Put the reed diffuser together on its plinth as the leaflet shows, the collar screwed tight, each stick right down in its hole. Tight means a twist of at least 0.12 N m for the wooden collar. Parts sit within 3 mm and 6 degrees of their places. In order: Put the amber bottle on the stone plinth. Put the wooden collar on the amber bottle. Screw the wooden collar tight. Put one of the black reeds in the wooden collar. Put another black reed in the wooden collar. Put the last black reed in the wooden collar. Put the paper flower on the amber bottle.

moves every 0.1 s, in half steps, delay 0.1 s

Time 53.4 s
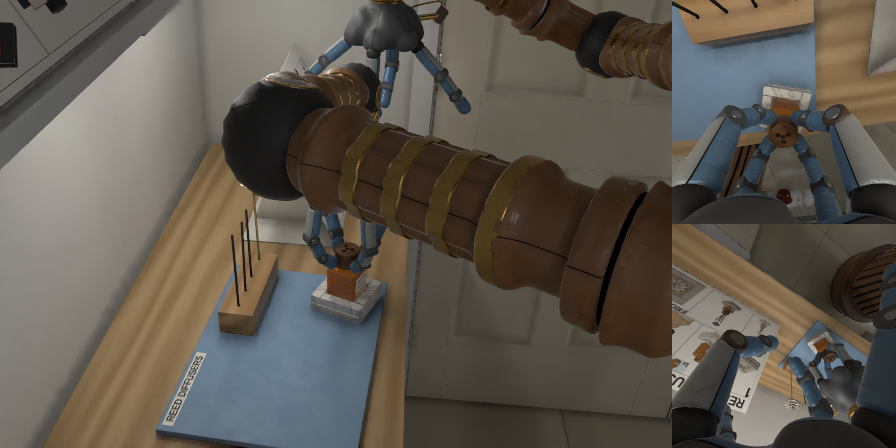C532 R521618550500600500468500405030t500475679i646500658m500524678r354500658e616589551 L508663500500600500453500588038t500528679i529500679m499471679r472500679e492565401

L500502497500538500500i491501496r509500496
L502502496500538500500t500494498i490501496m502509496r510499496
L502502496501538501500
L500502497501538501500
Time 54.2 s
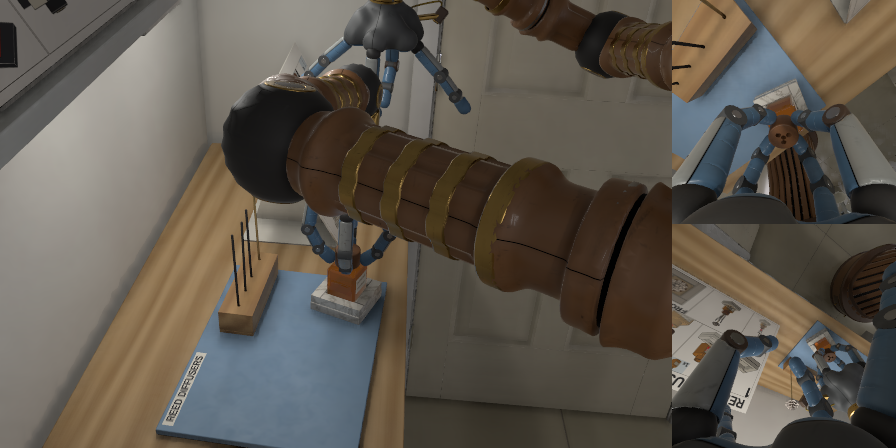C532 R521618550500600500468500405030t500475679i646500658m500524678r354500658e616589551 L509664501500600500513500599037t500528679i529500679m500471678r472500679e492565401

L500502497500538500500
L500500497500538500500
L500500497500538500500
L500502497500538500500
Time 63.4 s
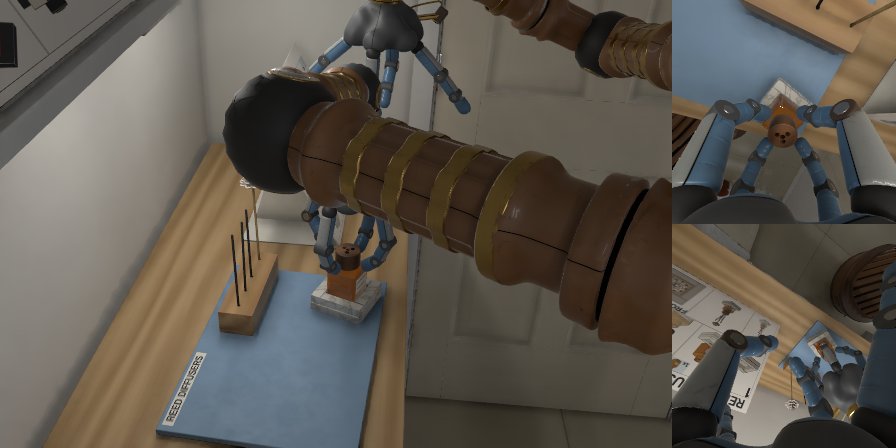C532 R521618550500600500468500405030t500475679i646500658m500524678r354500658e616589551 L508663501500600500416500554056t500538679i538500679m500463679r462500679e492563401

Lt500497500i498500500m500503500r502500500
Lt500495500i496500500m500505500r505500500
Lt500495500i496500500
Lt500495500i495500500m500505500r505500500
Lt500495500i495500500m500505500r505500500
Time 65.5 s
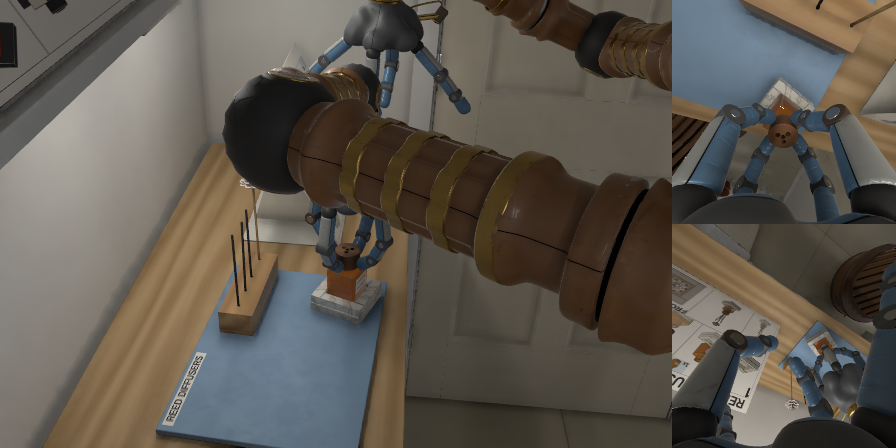C532 R521618550500600500468500405030t500475679i646500658m500524678r354500658e616589551 L508664501500600500416500554037t500528679i529500679m500471679r472500678e492563401

L503496497500502500500
L503498497500516500500
L502498496500532500500
L502500496500538500500
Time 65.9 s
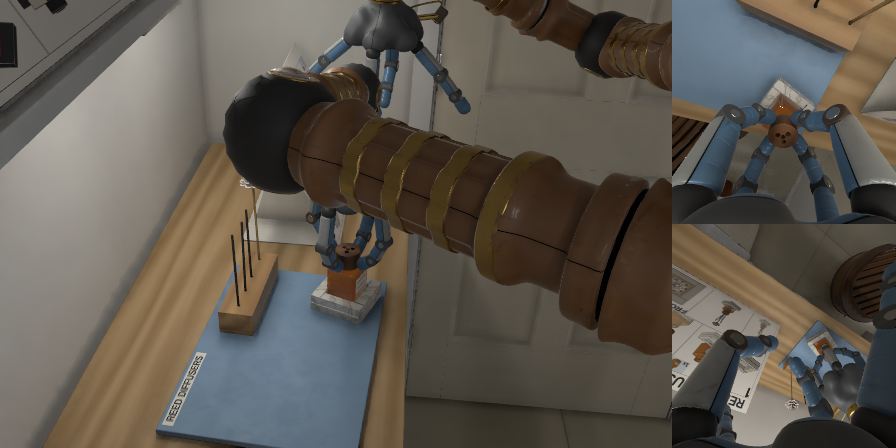C532 R521618550500600500468500405030t500475679i646500658m500524678r354500658e616589551 L509664501500600500419500558037t500528679i529500679m500471679r472500678e492563401

L502500496500538500500
L502500496500538500500
L500500497500538500500
L500500497500538500500
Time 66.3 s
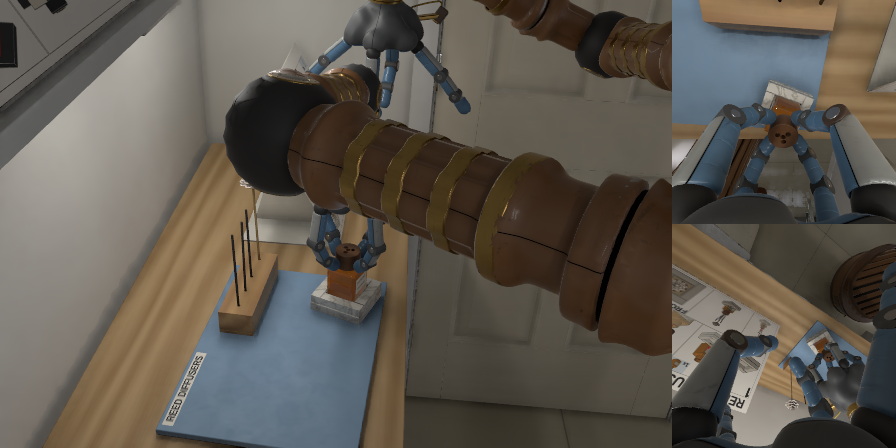C532 R521618550500600500468500405030t500475679i646500658m500524678r354500658e616589551 L509664501500600499439501579037t500528679i529500678m500471679r472500678e492564401

L502500496501538501500
L502500496501538501500
L500500497500538500500
L500500497500538500500
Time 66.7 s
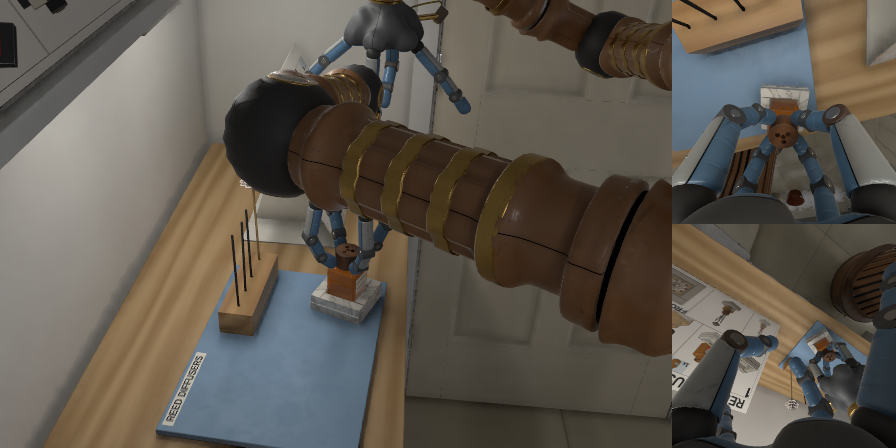C532 R521618550500600500468500405030t500475679i646500658m500524678r354500658e616589551 L509664501499600500465500594037t500528678i529500678m500471679r472500678e492564401

L500500497500538500500
L500500497500538500500
L500500497500538500500
L500500497501538499500
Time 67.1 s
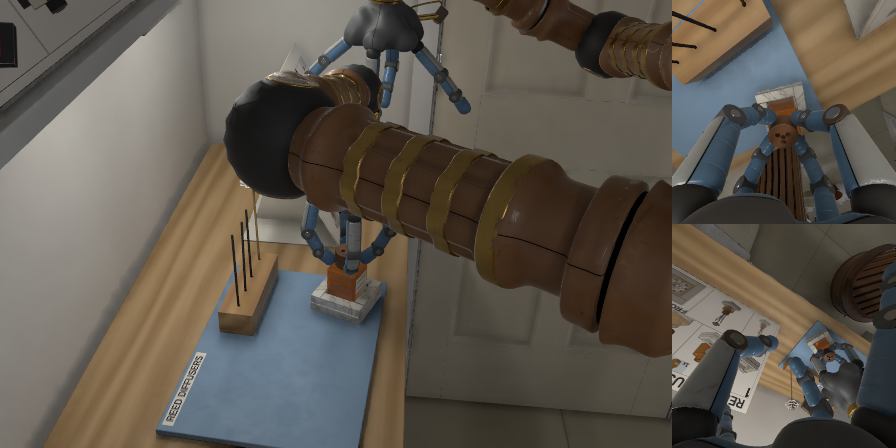C532 R521618550500600500468500405030t500475679i646500658m500524678r354500658e616589551 L509664501500600500494500600037t500528678i529500678m499471679r472500678e492565401

L500500497501538499500
L502500496500538500500
L502500496500538500500
L500502497500538500500
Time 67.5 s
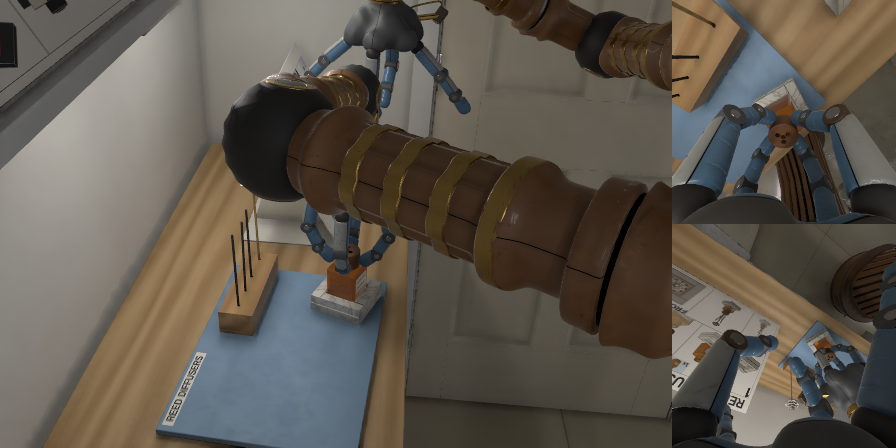C532 R521618550500600500468500405030t500475679i646500658m500524678r354500658e616589551 L509664501500600500524500597037t500528679i529500678m499471679r472501678e492565401

L500502497500536500500m503509496r508498496
L500500497501522501500
hold
L500500497500500500500i492503497m505509497r508496497
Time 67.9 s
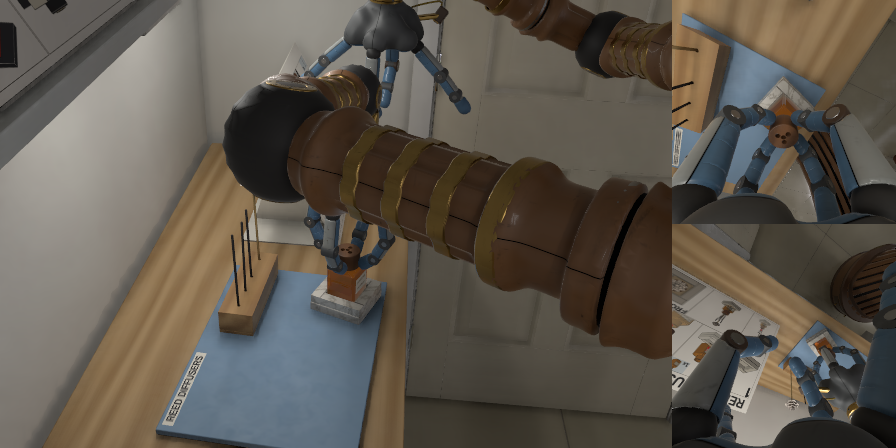C532 R521618550500600500468500405030t500475679i646500658m500524678r354500658e616589551 L509664501500600500546500589037t500528679i529499678m498471679r472502678e492565401

hold
Lt500493497i490503496m505511496r511495496
L500502497t500488495i484502492m505517492r517495492
L500504497t500487494i482502491m504519491r519495491
L500504497
L500506497500502500500m504519491
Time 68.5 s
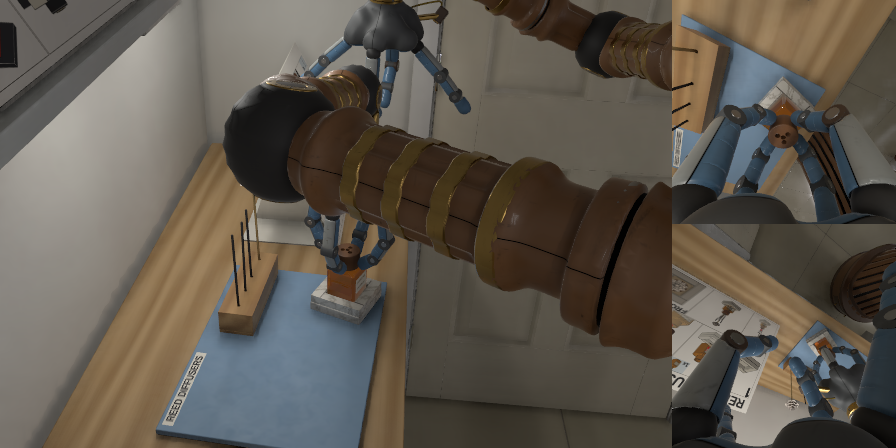C532 R521618550500600500468500405030t500475679i646500658m500524678r354500658e616589551 L509664501500600500546500589036t500527678i528500678m499471679r473501678e492565401

L500506497500510500500
L500506497501518501500
L500506497501522501500
L499504496500524500500
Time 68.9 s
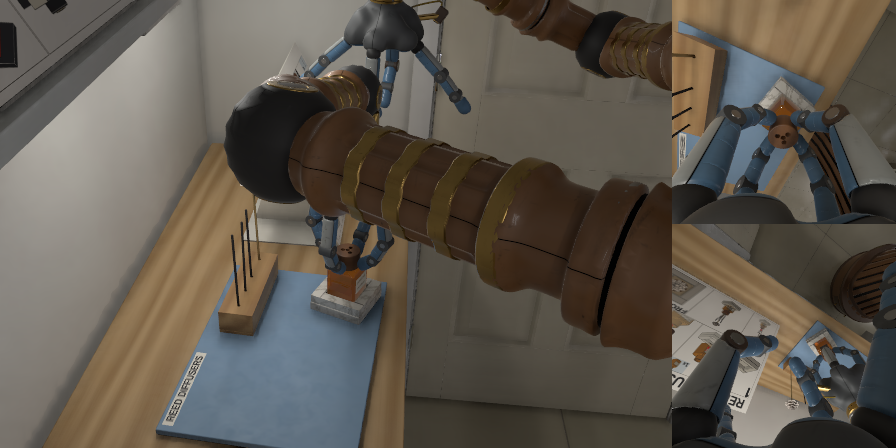C532 R521618550500600500468500405030t500475679i646500658m500524678r354500658e616589551 L509664501500600500552500585036t500527678i528500678m499471679r473501678e492566401

L500506497500524500500
L500506497500522500500
L500504497500522500500i483503492m505519491r518494491
L500506497500522500500
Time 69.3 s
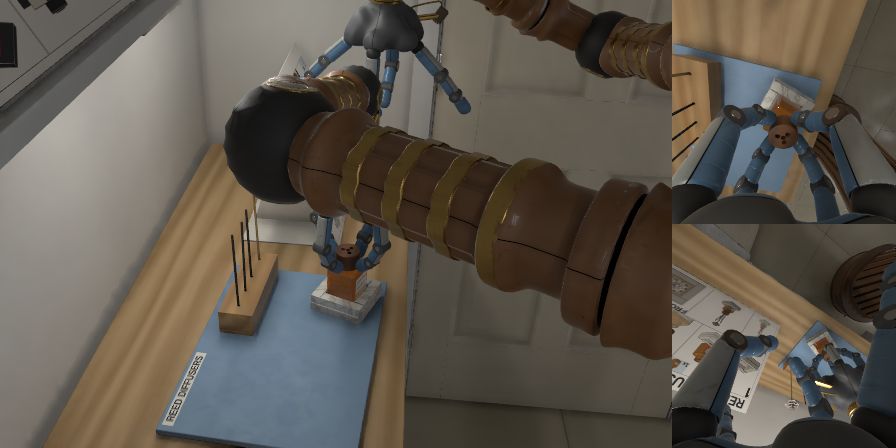C532 R521618550500600500468500405030t500475679i646500658m500524678r354500658e616589551 L509664501500600500566500575036t500527678i528499678m499471679r473501678e492566401

L500506497501514501500
L500504497
L500504497500502500500i483506492m506519491r518493490
hold
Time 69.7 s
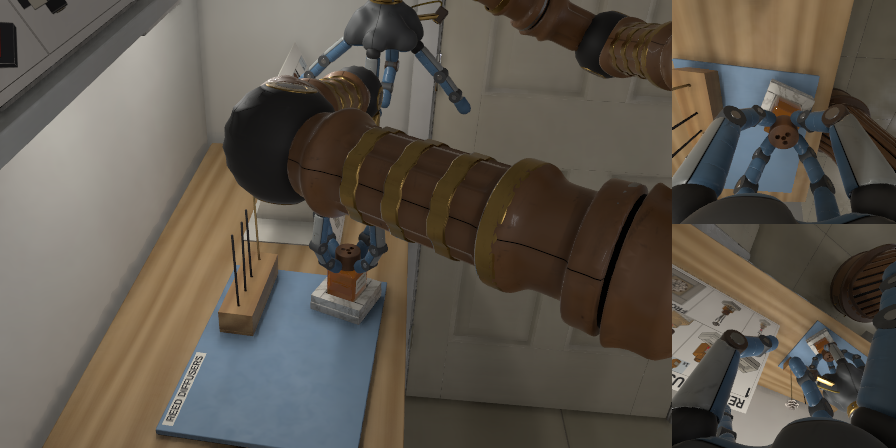C532 R521618550500600500468500405030t500475679i646500658m500524678r354500658e616589551 L509664501500600500573500568035t500527678i527498678m498472678r473501678e492566401

hold
L500504497500510500500t500487494i482506491m506520490r520493490
L500504497500520500500t500486493i481506490m506521489r521493489
L500504497500522500500i481507490
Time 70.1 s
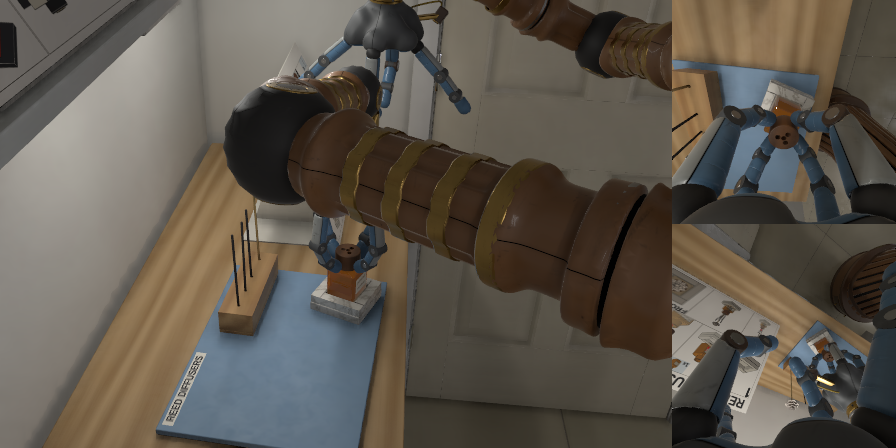C532 R521618550500600500468500405030t500475679i646500658m500524678r354500658e616589551 L509664501500600500575500566035t500527678i527499678m498472678r473501678e492566401

L500504497501522501500r521492489
L501504499501524501500
L501504499500522500500i482508491m508521490
L503502497500514500500
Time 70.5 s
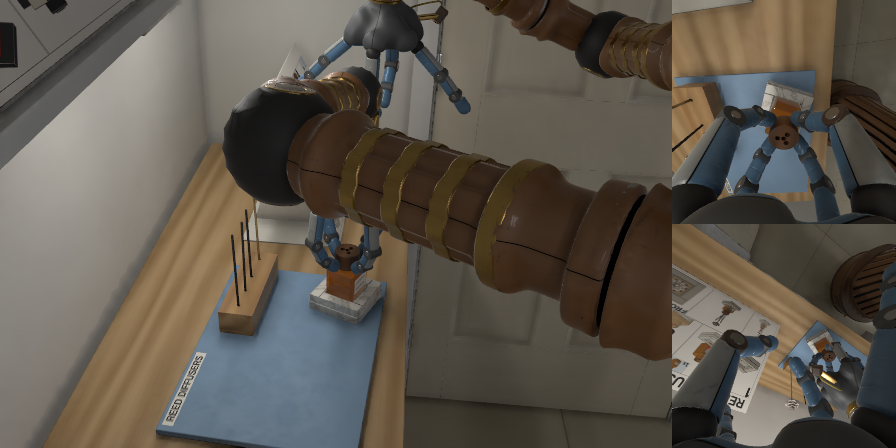C532 R521618550500600500468500405030t500475679i646500658m500524678r354500658e616589551 L508665501500600500583500555035t500527678i527498677m497473678r473501678e492566401

L503504497500508500500
hold
Lt499486493i482509491m509520490r521492489
hold
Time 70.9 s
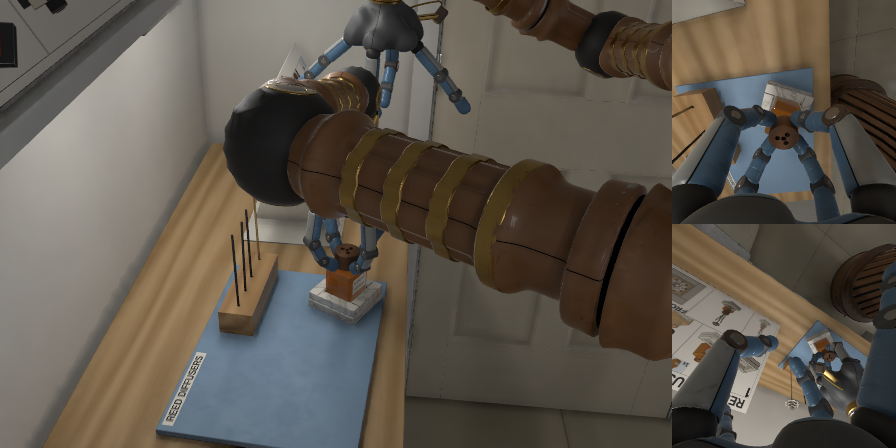C532 R521618550500600500468500405030t500475679i646500658m500524678r354500658e616589551 L508665501500600500588500548035t500527678i527499677m498473678r473501678e492566401

L503502497
L503500497t499489495i486504494m504516493r516496493
Lt500496498i495502498m502506498r505498498
Lt500501500i501500500m500499500r499500500
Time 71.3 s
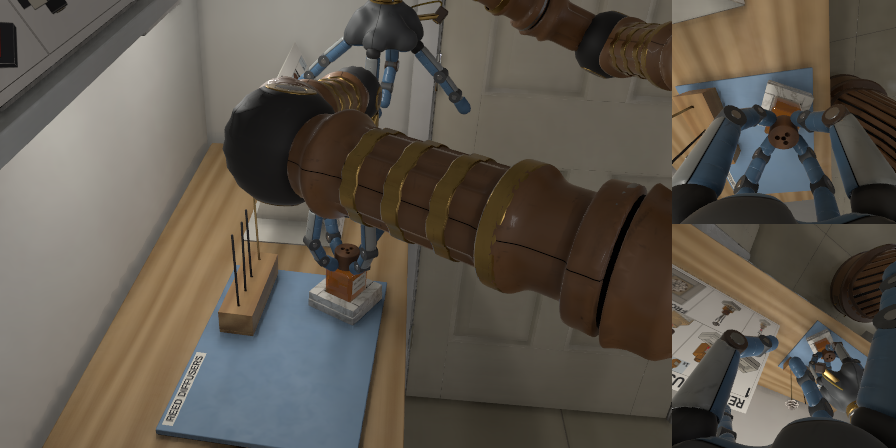C532 R521618550500600500468500405030t500475679i646500658m500524678r354500658e616589551 L508664501500600500588500548035t500527678i527499678m498472678r473500678e492566401

Lt500501500r499500500
Lt500502500i501500500m500498500r499500500
Lt500502500i502500500m500498500r498500500
Lt500506500i506501500m501494500r494499500
Lt500510500i512501500m502488500r488499500
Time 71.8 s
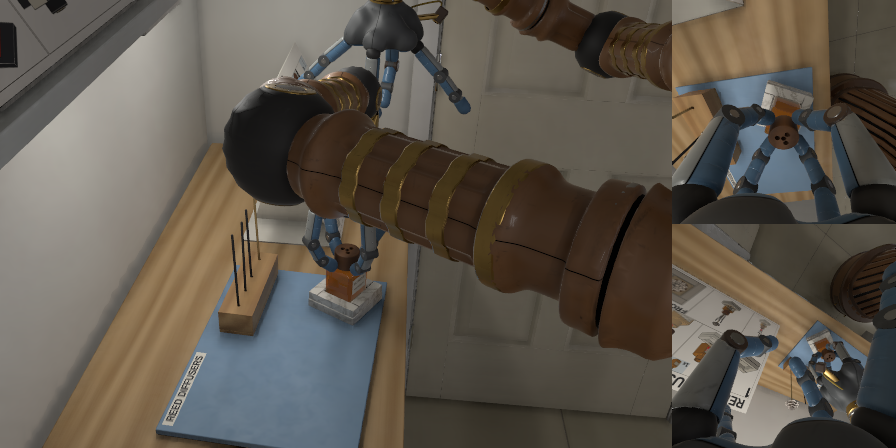C532 R521618550500600500468500405030t500475679i646500658m500524678r354500658e616589551 L508665500500600500588500547039t500529679i530499678m498471678r471501678e492566401

Li513501500m502488500
L501498499i506501501m501494501r494500501
Li501501501m500499501r499500501
hold
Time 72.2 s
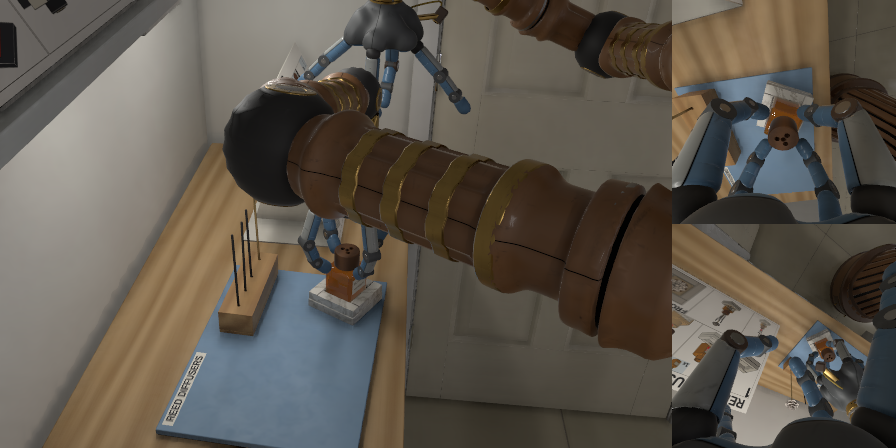C532 R521618550500600500468500405030t500475679i646500658m500524678r354500658e616589551 L509665501500600500588500547060t500539679i541500678m500460678r460500678e492566401

Li498500500m500501500
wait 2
L501490499
L501482499
L502474496
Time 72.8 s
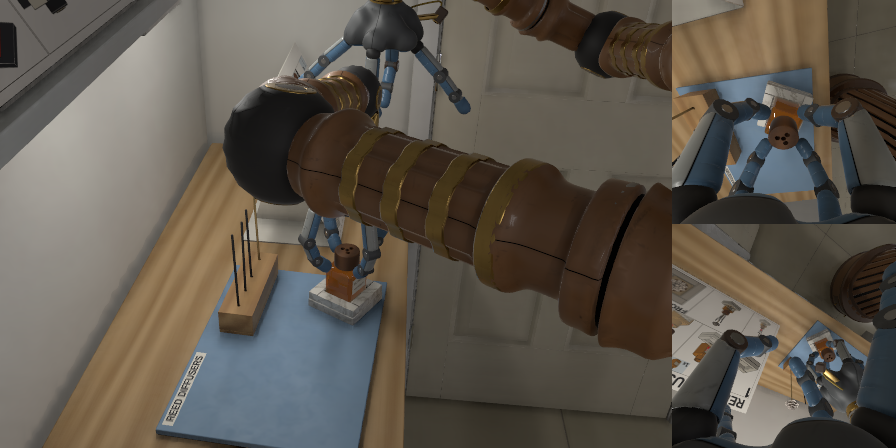C532 R521618550500600500468500405030t500475679i646500658m500524678r354500658e616589551 L508664501500600500588500547060t500540679i540500679m500460679r460500679e492566401

L502468496
L502464496
L502464496
L502472496
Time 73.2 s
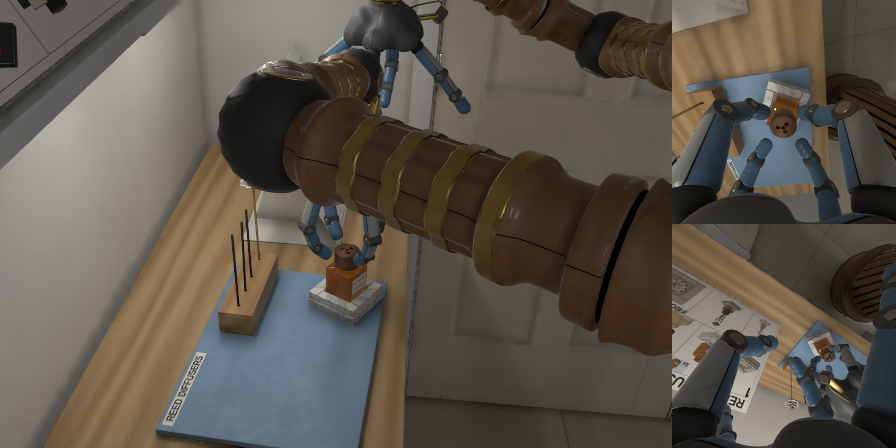C532 R521618550500600500468500405030t500475679i646500658m500524678r354500658e616589551 L509657501500600500588500547060t500540679i540500679m500460679r460500679e491562400

L503480497
hold
hold
L500498497
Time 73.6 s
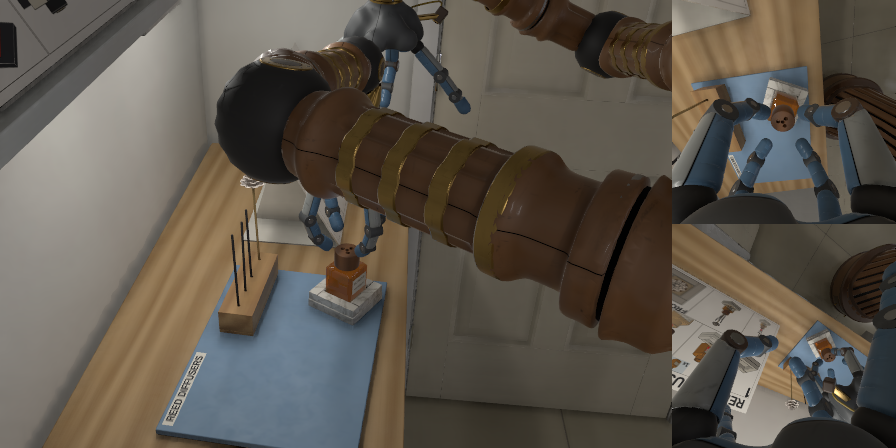C532 R521618550500600500468500405030t500475679i646500658m500524678r354500658e616589551 L509654501500600500588500547060t500540679i540500679m500460679r460500679e491560400

hold
hold
L502496496503500500500
L500492494504498499500
L499490493507498499500
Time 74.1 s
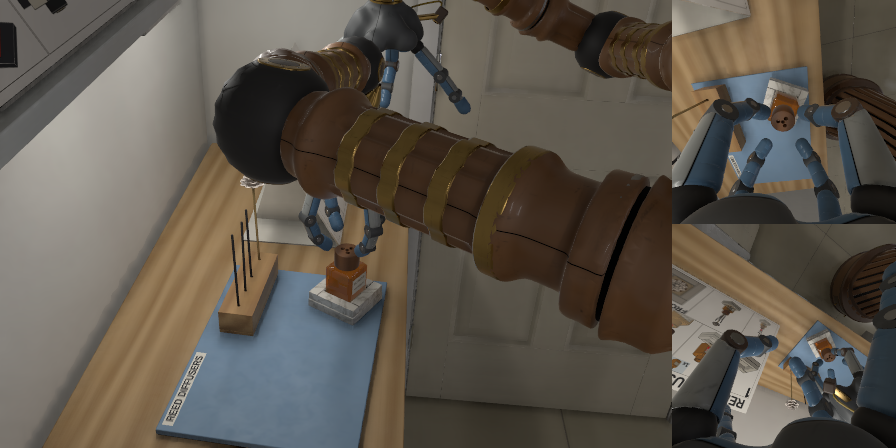C532 R521618550500600500468500405030t500475679i646500658m500524678r354500658e616589551 L509653501500600501588500548060t500540679i540500679m500460679r460500679e490560399

L500486492511498498500
L501480489516498497500
L498476483520498495500
L497476476523496495500
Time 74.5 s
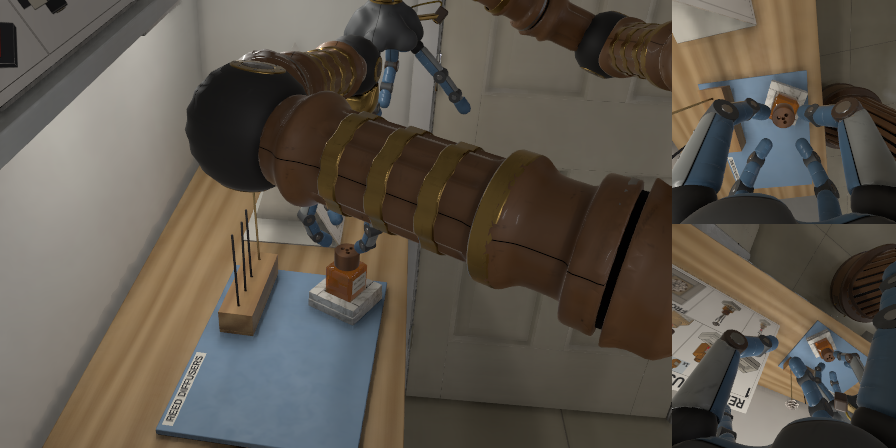C532 R521618550500600500468500405030t500475679i646500658m500524678r354500658e616589551 L508650499502599511587493549060t500540679i540500679m500460679r460500679e486558393

L496476469527496494500
L496476463529496493500
L495478456527496494500
Re497500500 L497482452527496494500e462524405
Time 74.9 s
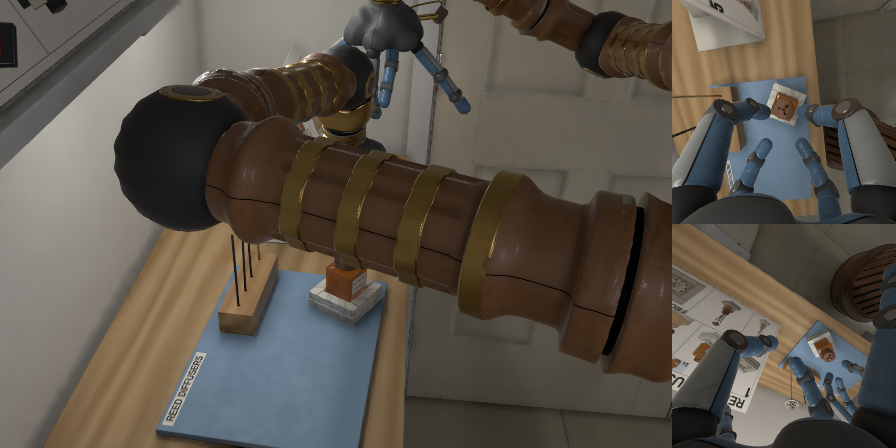C532 R521618550500600500468500405030t500475678i646500658m500524678r354500658e617589551 L507645493505595530585480549060t500540679i540500679m500460679r460500679e476557376

L498486448529498493500
L497490443529498493500
L496492439529496493500
L495494435529496493500
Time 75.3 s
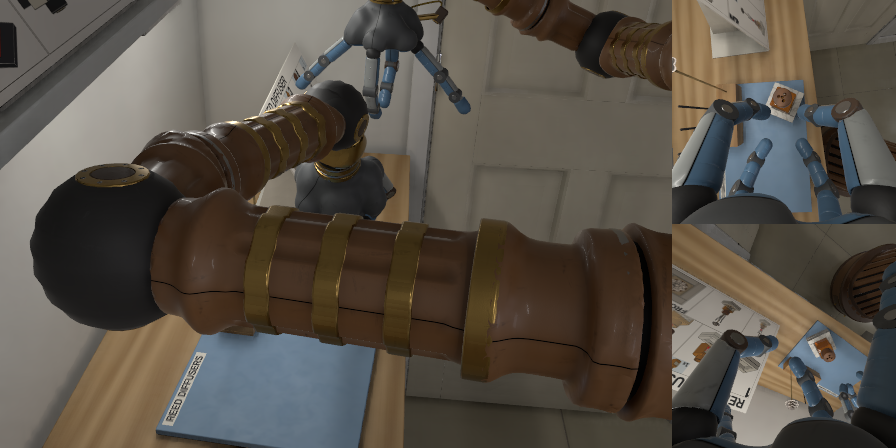C532 R521618550500600500468500405030t500475679i646500658m500524678r354500658e617589551 L506642483507586550583467545060t500540679i540500679m500460679r460500679e468562353

L495496432527496494500
L494500427527496494500
L495502423527496491500
L494504419529496493500
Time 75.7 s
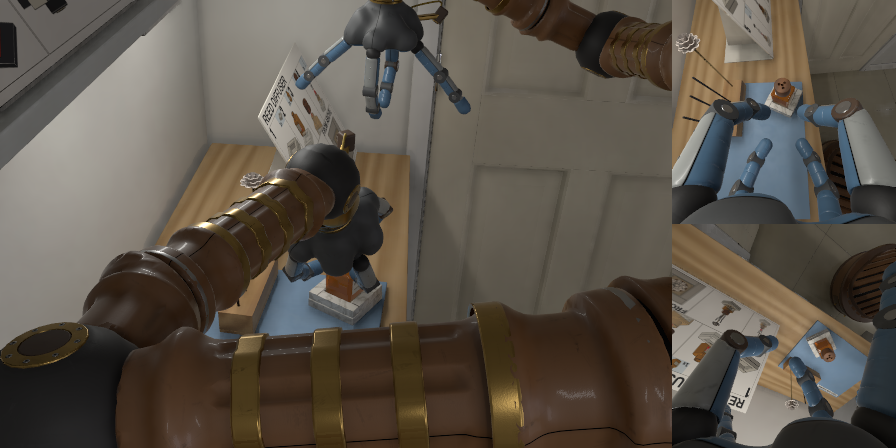C532 R521618550500600500468500405030t500475679i646500658m500524678r354500658e617589551 L505641468509573568579454540060t500540679i540500679m500460679r460500679e467574326

L491506419527496494500
L493512418527498494500
L494514416527498494500
L497514422524496494500e558534388
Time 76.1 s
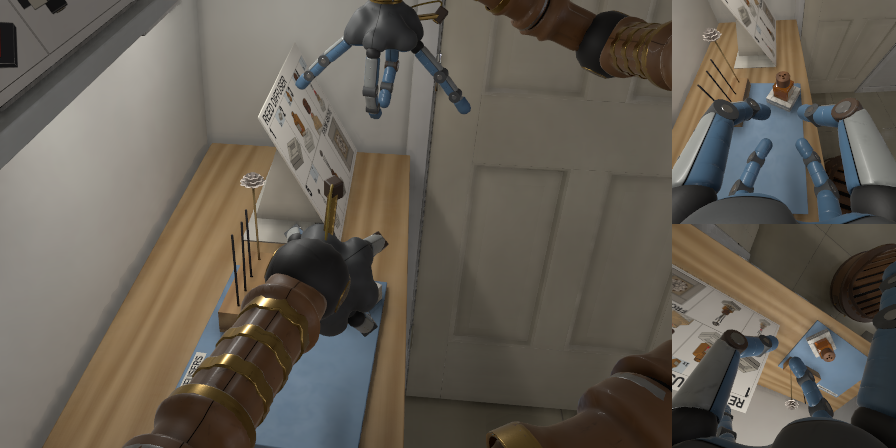C532 R521618550500600500468500405030t500475679i646500658m500524678r354500658e617589551 L503642451509557582576443531060t500540679i540500679m500460679r460500679e476590295

L498514432520496495500e550514409
L498512445516498497500e539502433
L501510456513500496500
L500508470509500498500
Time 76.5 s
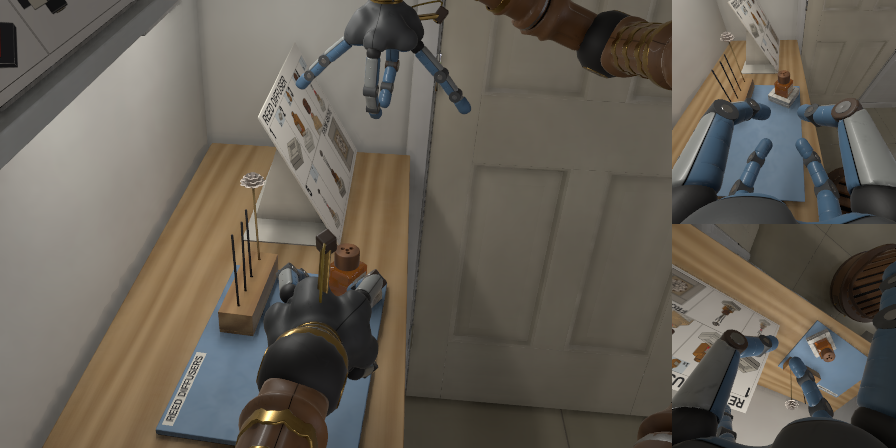C532 R521618550500600500468500405030t500475679i646500658m500524678r354500658e617589551 L502644437509544590574437524060t500540679i540500679m500460679r460500679e488596273

L499504482504500499500
L502502490
hold
hold
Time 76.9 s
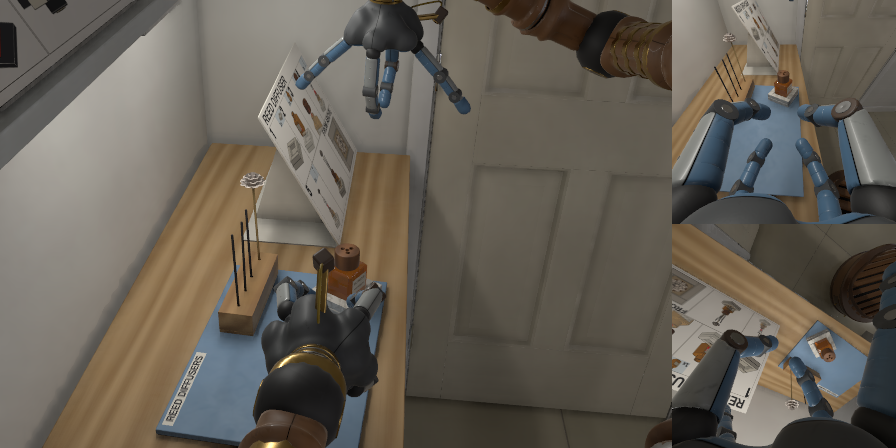C532 R521618550500600500468500405030t500475679i646500658m500524678r354500658e617589551 L502645434509541591573435522060t500540679i540500679m500460679r460500679e491595268

hold
R499498493e497488503
R496498487500502500500e500480506
R495500477500504500500e501474507
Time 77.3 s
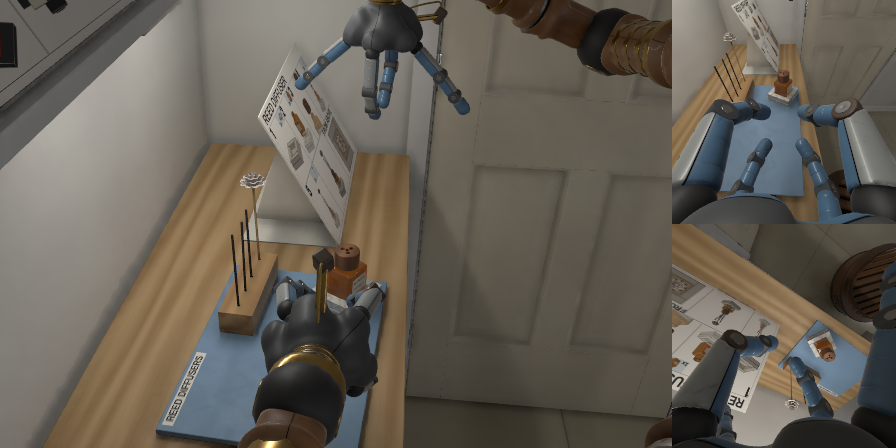C532 R521618549500600500468500405030t500475679i646500658m500524678r354500658e617588551 L502645434509541591573435522060t500540679i540500679m500460679r460500679e491595268

R490502468500506500500e497466508
R486504458500508500500t500503499i498500501m500496498r502500501e491462508
R481508450500510500500t500501500i501500500m500500501r499500500e488462508
R478512439500512500500t500502499i500500501m500497499r500500501e481452509
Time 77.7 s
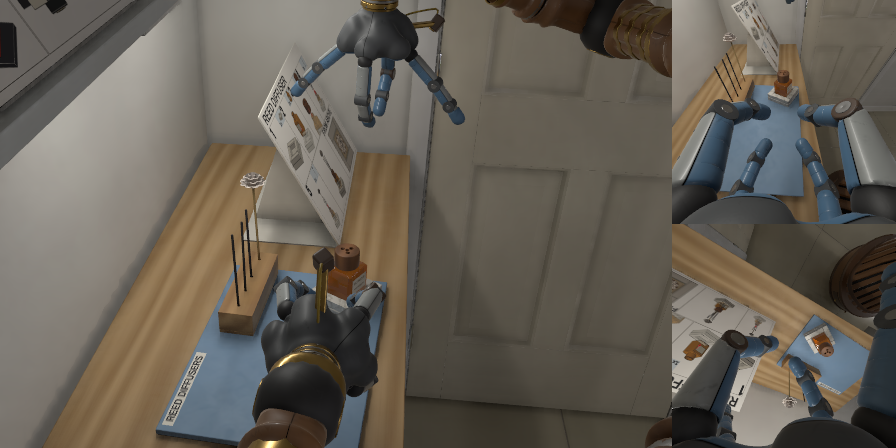C532 R518619542500600500463500407027t500477678i644500658m500523678r356500658e617581553 L502645434509541591573435522060t500540679i540500679m500460679r460500679e491595268

R472516433499514501500t500499501i501500499m500502501r499500499e475440509
R467516428499514501500e470424508
R465516426499516501500m500501501e457436504
R463518426499518501500i503500497r497500497e446480497
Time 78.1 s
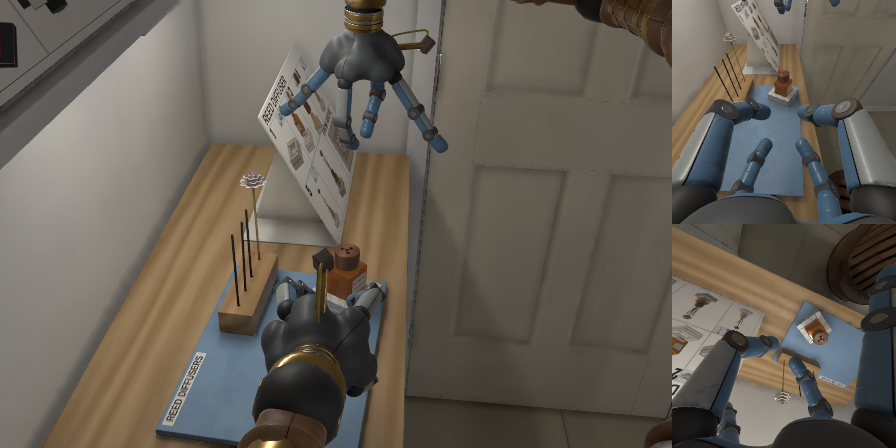C532 R511623528501600501453501412029t500476679i641500662m500524679r359500662e612567555 L502645434509541591573435522060t500540679i540500679m500460679r460500679e491595268

R460520429499518501500i503500497r497500497e437512493
R457524431499516501500i503500497r497500497e435516491
R455522435499516501500t500501500i503500497r497500497
R452518438500518500500i506500494r494500494
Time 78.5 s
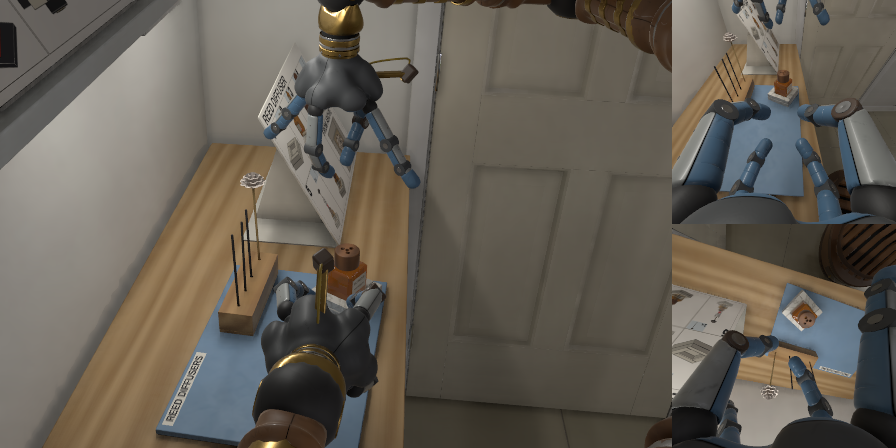C532 R502629512501600500441500419029t500476679i639500663m500524679r361500663e599565554 L502645434509541591573435522060t500540679i540500679m500460679r460500679e491595268

R452520441501518501500
R452518444500516503500
R452514444499516501500e432508478
R450512448500518500500
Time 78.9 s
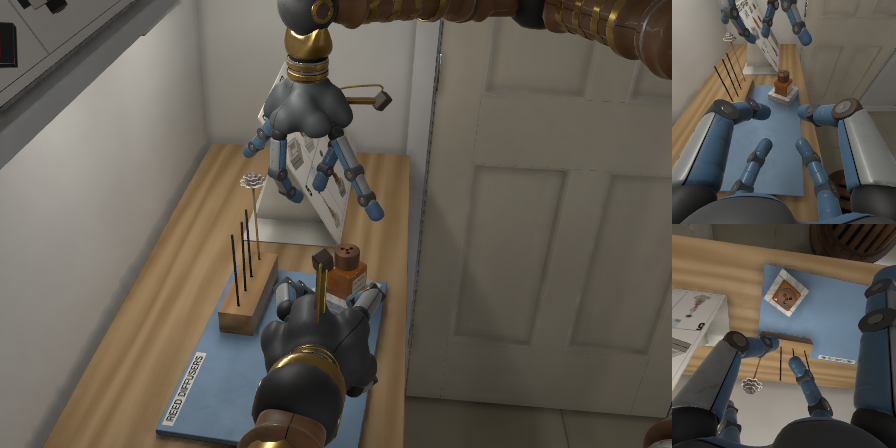C532 R492633501500600500432500427028t500477679i640500663m500524679r360500663e584569550 L502645434509541591573435522060t500540679i540500679m500460679r460500679e491595268

R449510452501518501500
R448510455500518503500
R450510456500516503500t500501500m500499500
R454510461499516501500
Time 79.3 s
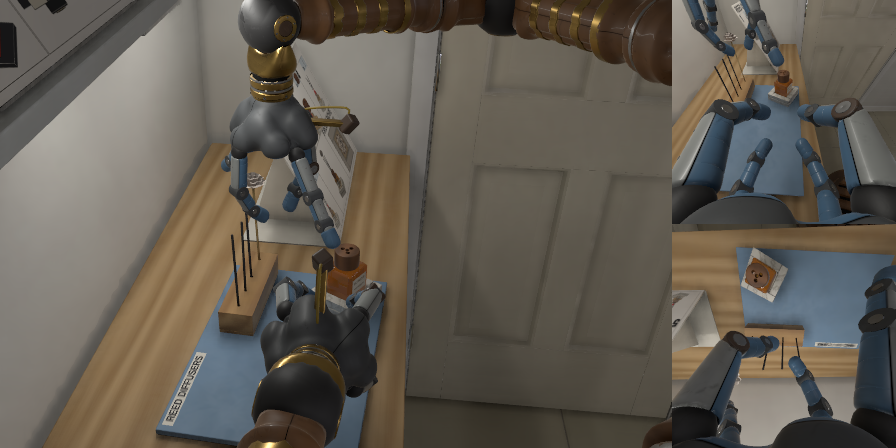C532 R480636491501600500422501438028t500477679i640500663m500524679r360500663e569570544 L502645434509541591573435522060t500540679i540500679m500460679r460500679e491595268

R456510470499518501500e450506472
R459512475501518501500e453504472
R464514478501516501500e462508475
R472516484500516503500e471510480
